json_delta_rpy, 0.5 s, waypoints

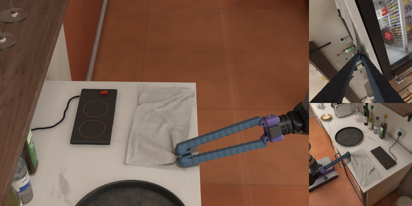R 464 -578 950, 95 26 -16, -27 51 -81, 2. Camera 508 482 2085, 3 -75 -66, -100 -3 -1

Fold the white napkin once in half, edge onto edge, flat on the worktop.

{"arm": {"position": {"x": -6.0, "y": -2.3, "z": 18.0}, "grip": 0.26}}
